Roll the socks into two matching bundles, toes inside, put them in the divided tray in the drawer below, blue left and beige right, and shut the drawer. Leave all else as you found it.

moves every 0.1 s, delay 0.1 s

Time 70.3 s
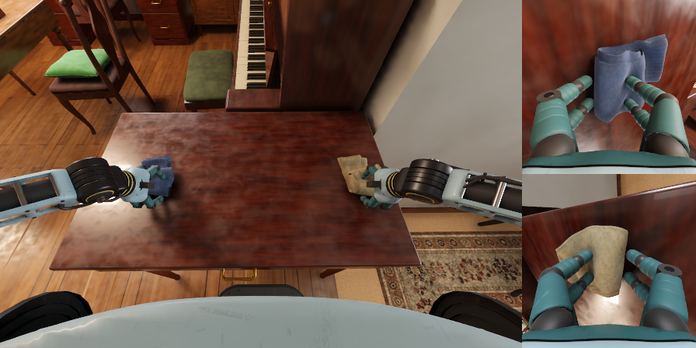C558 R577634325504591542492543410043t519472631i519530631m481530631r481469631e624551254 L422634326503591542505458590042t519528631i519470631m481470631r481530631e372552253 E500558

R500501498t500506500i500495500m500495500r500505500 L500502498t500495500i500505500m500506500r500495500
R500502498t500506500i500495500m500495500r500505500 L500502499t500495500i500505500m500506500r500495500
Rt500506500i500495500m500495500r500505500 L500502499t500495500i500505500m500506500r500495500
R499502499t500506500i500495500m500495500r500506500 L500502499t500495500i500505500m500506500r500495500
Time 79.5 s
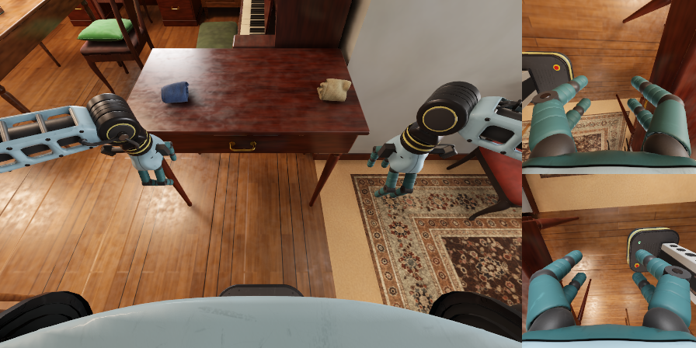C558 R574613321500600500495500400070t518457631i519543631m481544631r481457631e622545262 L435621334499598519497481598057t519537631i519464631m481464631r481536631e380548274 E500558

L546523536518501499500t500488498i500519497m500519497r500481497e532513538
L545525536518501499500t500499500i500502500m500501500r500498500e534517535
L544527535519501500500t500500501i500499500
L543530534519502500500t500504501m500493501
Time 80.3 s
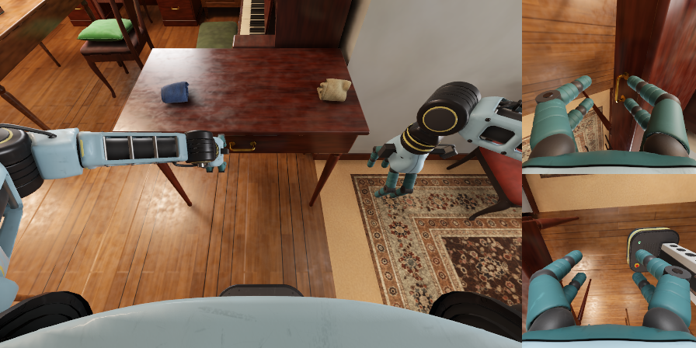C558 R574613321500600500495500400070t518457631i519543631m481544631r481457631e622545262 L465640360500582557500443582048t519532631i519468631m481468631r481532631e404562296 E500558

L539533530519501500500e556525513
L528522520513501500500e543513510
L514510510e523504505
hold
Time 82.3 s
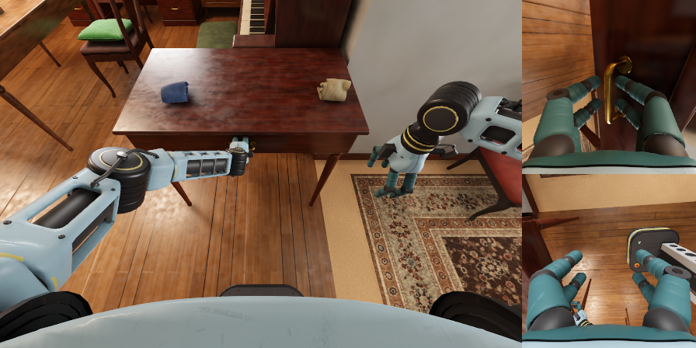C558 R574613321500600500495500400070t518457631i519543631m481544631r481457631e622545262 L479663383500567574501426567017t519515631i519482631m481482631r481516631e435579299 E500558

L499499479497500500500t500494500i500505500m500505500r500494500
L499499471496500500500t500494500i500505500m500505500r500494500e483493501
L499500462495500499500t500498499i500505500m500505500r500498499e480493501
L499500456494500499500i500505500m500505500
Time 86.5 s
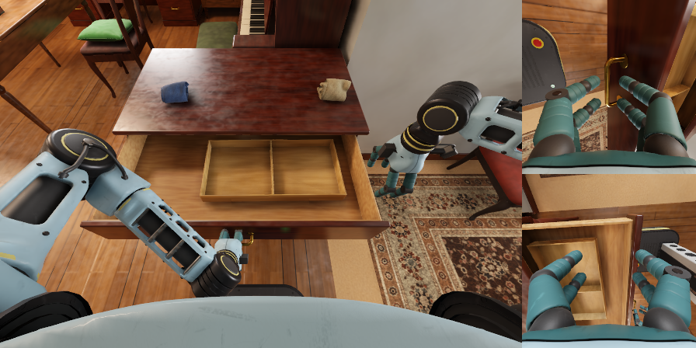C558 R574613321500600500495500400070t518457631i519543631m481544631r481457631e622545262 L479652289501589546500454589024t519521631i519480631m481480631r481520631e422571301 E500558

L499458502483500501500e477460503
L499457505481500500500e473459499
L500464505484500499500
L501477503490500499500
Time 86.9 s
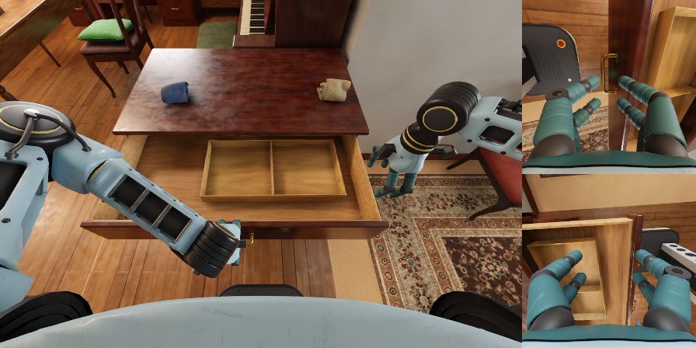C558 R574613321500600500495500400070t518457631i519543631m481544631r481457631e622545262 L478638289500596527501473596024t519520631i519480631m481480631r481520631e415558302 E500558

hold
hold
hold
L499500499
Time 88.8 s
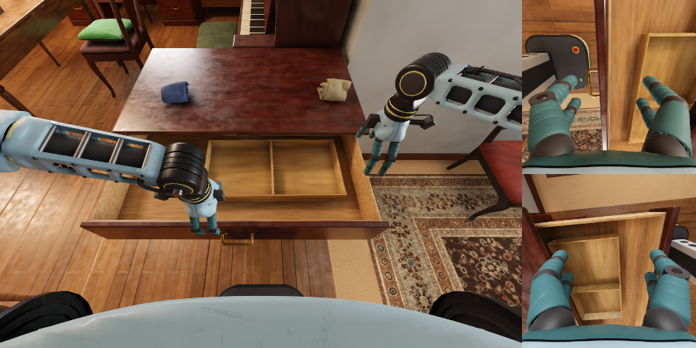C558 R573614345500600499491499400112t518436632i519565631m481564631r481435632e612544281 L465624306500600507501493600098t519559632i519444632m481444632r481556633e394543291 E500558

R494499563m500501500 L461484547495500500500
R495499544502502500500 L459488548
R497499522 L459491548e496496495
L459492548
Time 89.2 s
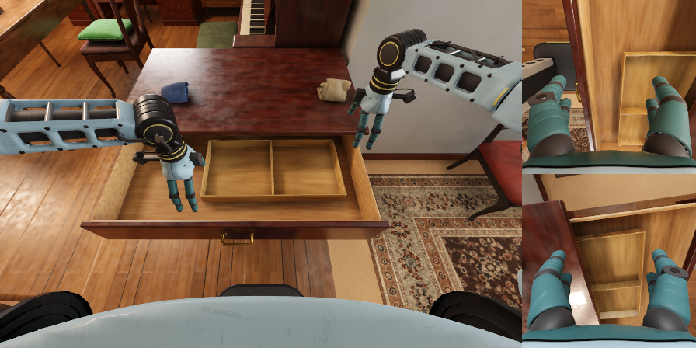C558 R571614366500600499489499401112t518434631i519566631m481566631r481434631e597546295 L452619323501600500501500600112t519566631i519434631m481434631r481565631e389541285 E500558

L459493548
L459494549
L459496549
L459496549
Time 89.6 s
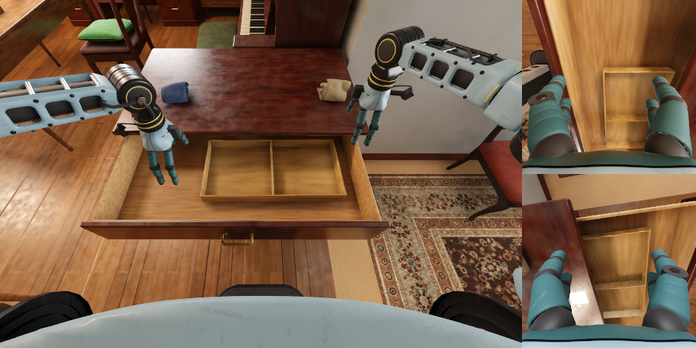C558 R571614368500600500488500401112t518434631i519566631m481566631r481434631e595546296 L437616340501600500501500600112t519566631i519434631m481434631r481565631e388541285 E500558

R500500499 L459495549501500501500
L459495549
L462495546
L474497532
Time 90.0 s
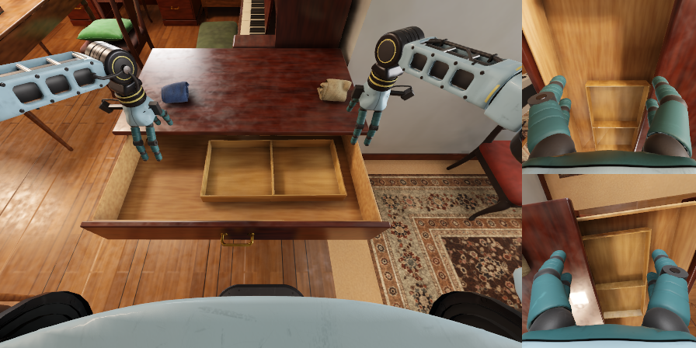C558 R571614368500600500488500401112t518434631i519566631m481566631r481434631e596546296 L423615358501600499501501600112t519566631i519434631m481434631r481565631e393542289 E500558

L487498515
hold
hold
hold
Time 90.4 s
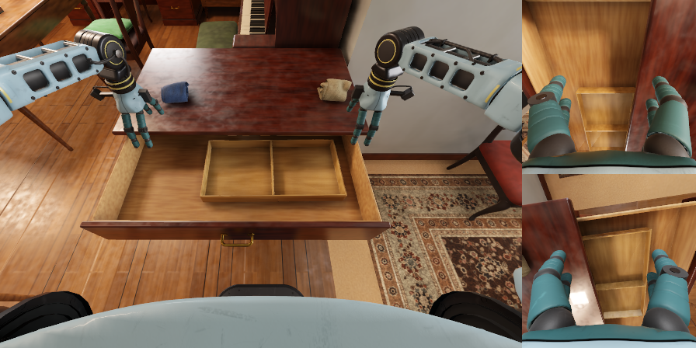C558 R571614368500600500488500401112t518434631i519566631m481566631r481434631e596546295 L416614366501600500501500600112t519566631i519434631m481434631r481565631e397544292 E500558

hold
hold
R500500499 L501500500
R500500499
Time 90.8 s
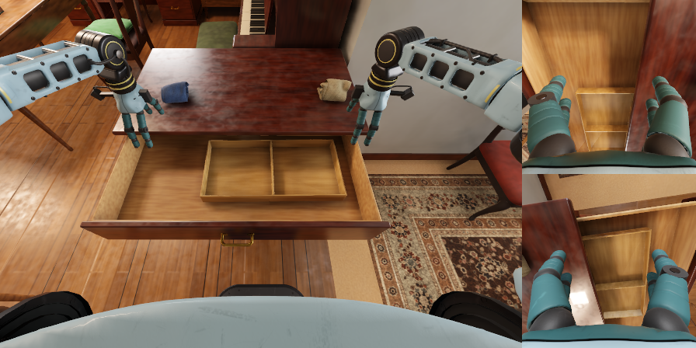C558 R571614368500600500488500401112t518434631i519566631m481566631r481434631e596546296 L416614366500600500501500600112t519566631i519434631m481434631r481565631e397544293 E500558

hold
L501499499
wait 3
B502500500
B508500500
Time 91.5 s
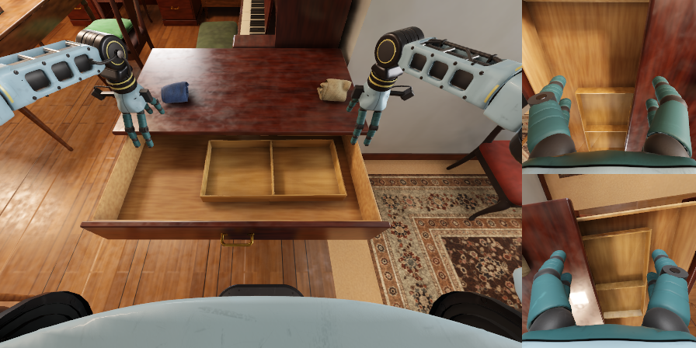C558 R571614368500600500488500401112t518434631i519566631m481566631r481434631e596546296 L416614366500600500501500600112t519566631i519434631m481434631r481565631e397544293 E500558

B516500500
B525501500
B532501499
B539500499
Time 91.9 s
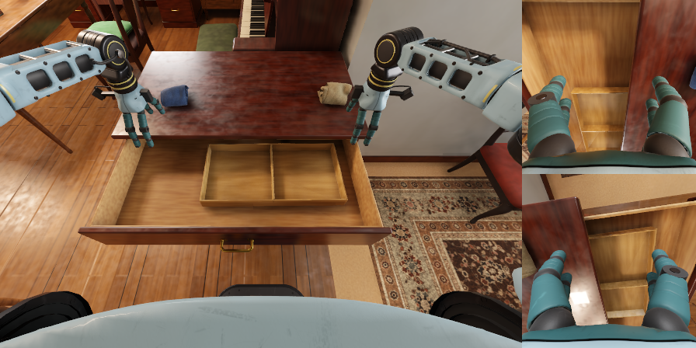C558 R571614369500600501488501401112t518434631i519566631m481566631r481434631e595546297 L416614367500600500501500600112t519566631i519434631m481434631r481565631e398544295 E500558

B544500499
B548501499
B550501499
B551501500
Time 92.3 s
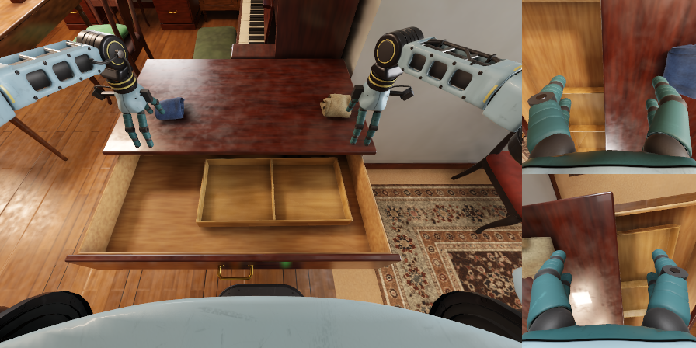C558 R571614368500600500488500401112t518434631i519566631m481566631r481434631e595546296 L416614367500600500501500600112t519566631i519434631m481434631r481565631e397544293 E500558

B550501500
B549501499
B545501499
B540501500
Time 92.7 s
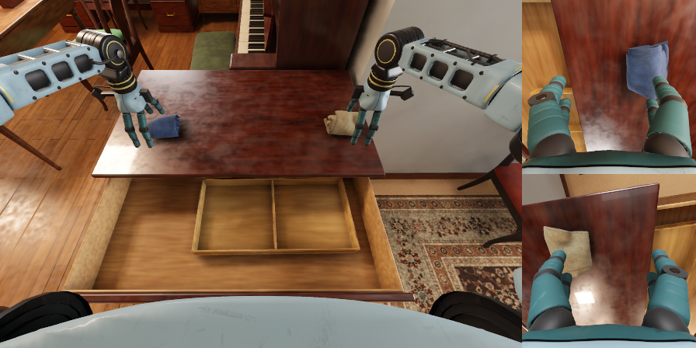C558 R571614368500600500488500401112t518434631i519566631m481566631r481434631e596546295 L416614366500600500501500600112t519566631i519434631m481434631r481565631e397544293 E500558

B534500500
B527500499
B519500499
B511500500
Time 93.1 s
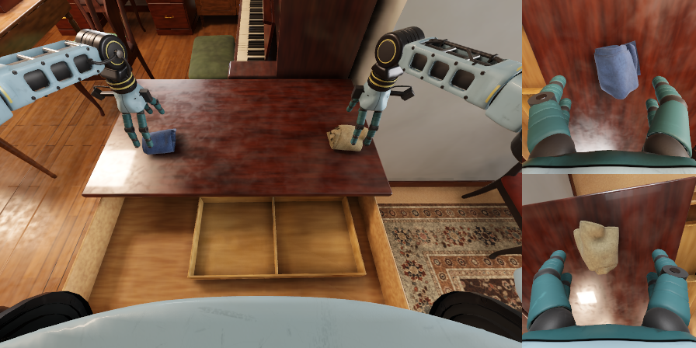C558 R571614367500600500488500401112t518434631i519566631m481566631r481434631e596546294 L416614366500600500501500600112t519566631i519434631m481434631r481565631e397543292 E500558

hold
hold
hold
hold
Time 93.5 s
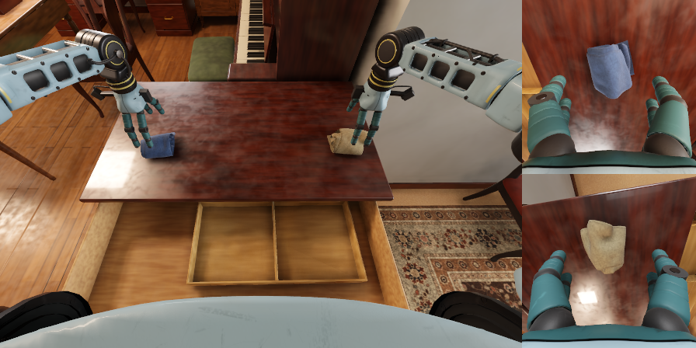C558 R571614367500600500488500401112t518434631i519566631m481566631r481434631e596546295 L416614366500600500501500600112t519566631i519434631m481434631r481565631e397543292 E500558

hold
hold
hold
hold
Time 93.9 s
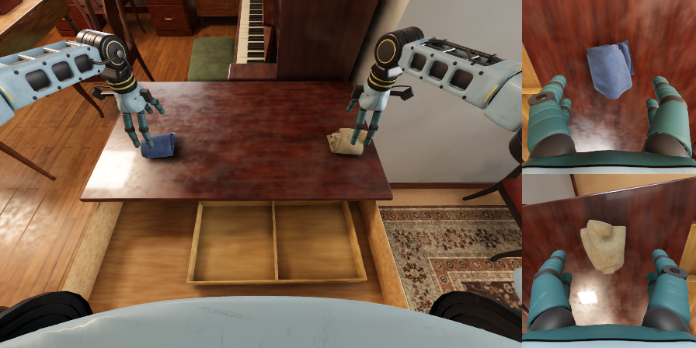C558 R571614368500600500488500401112t518434631i519566631m481566631r481434631e595546295 L416614366500600500501500600112t519566631i519434631m481434631r481565631e397544293 E500558

R499513503499500500500 L498513500500496500500
R498527507 L496527503499492500500
R498536509 L495535505498491500500
R498536507499499500500 L496535504499492500500
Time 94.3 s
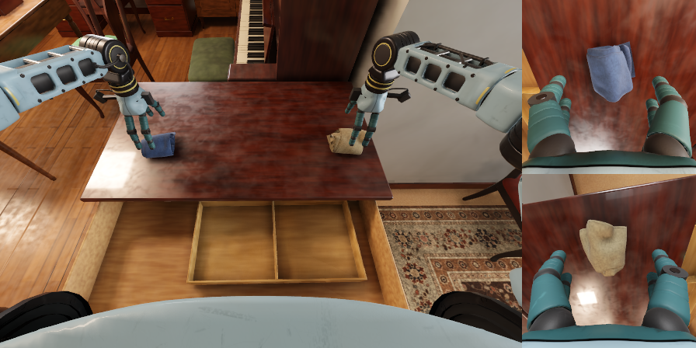C558 R570618369500600499488499401112t518434631i519566631m481566631r481434631e593548298 L416618367500600500497500600112t519566631i519434631m481434631r481565631e398546294 E500558

R499532503 L498532501
R499530500 L499530499
R500528499 L500528498
R500527499 L500526499
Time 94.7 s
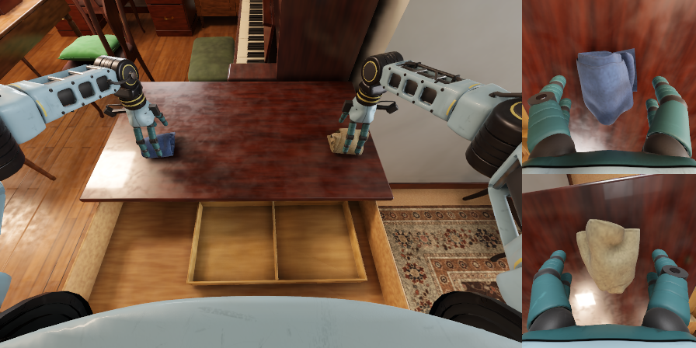C558 R570630371500600498489498401112t518434631i519566631m481566631r481434631e587555299 L415630368500600498490502599112t519566631i519434631m481434631r481565631e402552296 E500558

R500519499 L500518499
L500509499500499500500
hold
L501499498
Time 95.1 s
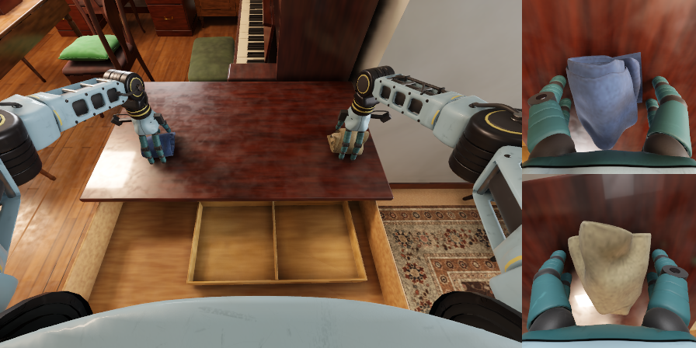C558 R570637371500600498489498401112t518434631i519566631m481566631r481434631e585559300 L414637368500600498489502599112t519566631i519434631m481434631r481565631e405556297 E500558

R501499498
hold
hold
hold
L500498498
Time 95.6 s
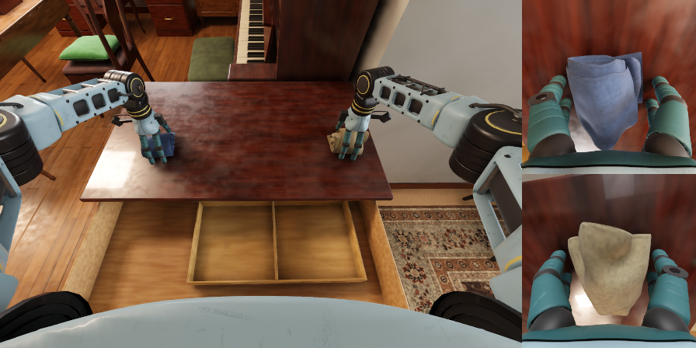C558 R570638371500600498489498401112t518434631i519566631m481566631r481434631e585559300 L415638368500600498489502599112t519566631i519434631m481434631r481565631e405556297 E500558

hold
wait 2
Rt500506500i500494500m500494500r500506500 Lt500494500i500507500m500506500r500494500
Rt500512500i500488500m500488500r500512500 Lt500488500i500513500m500512500r500488500
Rm500488500r500512500 L501500498t500488500i500512500m500512500r500488500
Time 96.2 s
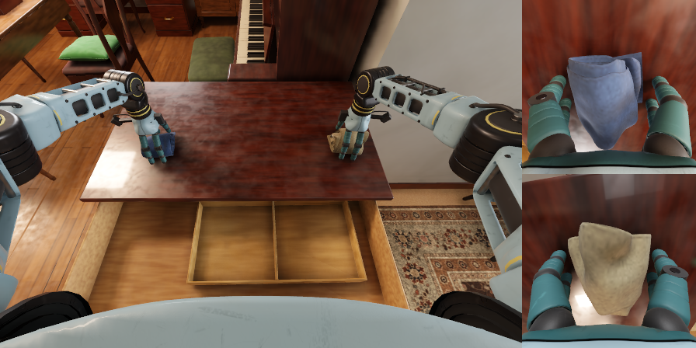C558 R570637371500600498489498401112t518435632i519565631m481565631r481435631e585559300 L414637368500600498489502599112t519565631i519435631m481435631r481564631e404556297 E500558

Rt500510499i500490499m500489499r500511499 Lt500489500i500512500m500511500r500489500
Rt500510500i500490500m500489500r500511500 Lt500488500i500512500m500511500r500489500
Rt500511500i500489500m500489500r500512500 Lt500488500i500512500m500512500r500489500
Rt500511500i500488500m500488500r500513500 Lt500489500i500512500m500511500r500489500
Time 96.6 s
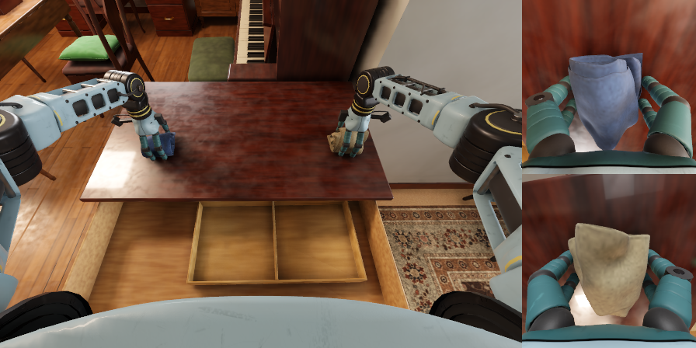C558 R570637371500600498489498401086t518450631i519551631m481551631r481450631e585559300 L415637368500600498489502599083t519549631i519450631m481449631r481551631e404556297 E500558

Rt500511500i500489500m500489500r500512500 Lt500488500i500512500m500511500r500489500
Rt500511500i500489500m500488500r500512500 Lt500488500i500512500m500511500r500489500
Rt500511500i500489500m500488500r500512500 Lt500488500i500512500m500512500r500489500
Rt500512500i500488500m500488500r500512500 Lt500490500i500512500m500512500r500488500
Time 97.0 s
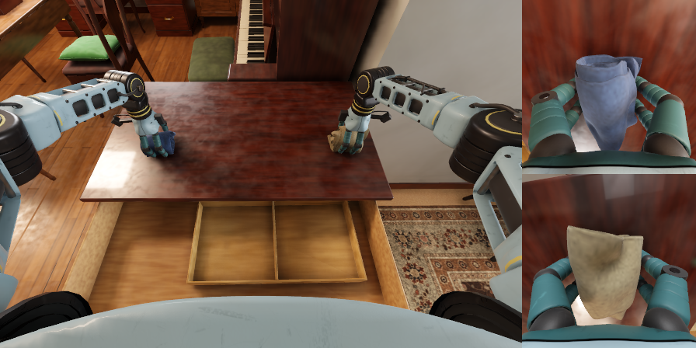C558 R570637371500600498489498401060t518463632i519539631m481538631r481463631e585559300 L415637368500600498489502599055t519535631i519464631m481461631r481538631e404556297 E500558

Rt500505500i500488500m500489500r500505500 Lt500495500i500505500m500511500r500489500
Rt500506500i500495500m500495500r500505500 Lt500496500i500506500m500506500r500494500
Rt500502500r500501500 Lt500499500i500502500
Rt500511497i500486496m500486496r500516496 Lt500490497i500515496m500514496r500486496
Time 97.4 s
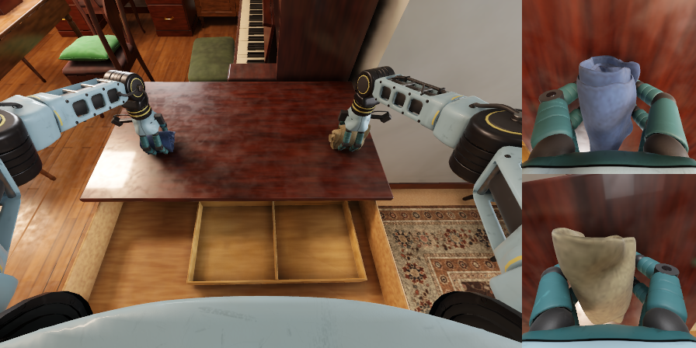C558 R570637371500600498489498401039t518473632i519528632m481527631r481472631e585559300 L415637368500600498489502599037t519526631i519472632m481472632r481527632e405556297 E500558

Rt500519493i500473490m500473490r500527490 Lt500482494i500526491m500525491r500474491
Rt500518494i500473490m500473490r500527490 Lm500524491
Rt500509497i500486495m500486495r500514495 Lt500492498i500512496m500511496r500488496
R500498498t500503501i500496500m500494499r500507499 L500498499t500497500i500504499m500505499r500495499
